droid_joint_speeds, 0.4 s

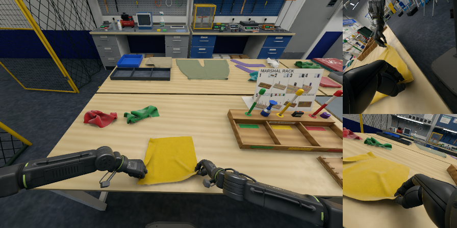R joints 18 60 -68 130 1 -49 94, 356 -122 28, 1 42 -91, 100 -1 0, 0, tips 13 37 104, 18 46 105, 3 45 104, -11 40 102, -23 42 92. L joints 50 63 -90 118 80 -36 -39, 339 148 19, 0 -1 -100, -8 100 0, 0, tips 13 -35 103, 18 -48 104, 3 -48 104, -10 -45 102, -24 -47 92. Torso joints 763. Base. Head 0 45. Camera 134 0 636, 71 0 -71, 0 -100 0

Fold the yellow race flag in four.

[0.00, 0.00, 0.00, 0.00, 0.00, 0.00, 0.00, 1.00, 0.000, 0.000, 0.000, 0.000, 0.000, 0.000, 0.000, 0.000, 0.000, 0.000, 0.000, 0.000, 0.000, 0.000, 0.000, 0.00, 0.00, 0.00, 0.00, 0.00, 0.00, 0.00, 1.00, -0.003, 0.027, 0.008, 0.000, -0.007, 0.002, 0.000, -0.001, 0.002, 0.000, -0.008, 0.000, 0.000, -0.008, 0.000, 0.000, 0.000, 0.000, 0.000, 0.00, 0.00]
